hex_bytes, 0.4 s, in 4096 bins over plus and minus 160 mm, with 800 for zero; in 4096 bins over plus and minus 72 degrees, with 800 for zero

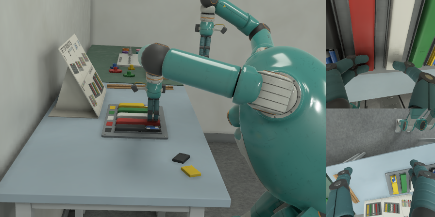R 188 307 1780, 0 100 0, -12 0 -99, 126, tips 0 -75 146, 12 74 147, -12 74 147. L -12 505 1551, -1 99 17, -6 -17 98, 47, tips 0 33 130, 12 -32 131, -12 -31 131. Base. Camera 537, 2 29 96, 100 -6 0

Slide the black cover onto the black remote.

8008008008008008000008008008008008008008008008008225F94A08218067FD9F48008008008008137FE8008187E9800800800
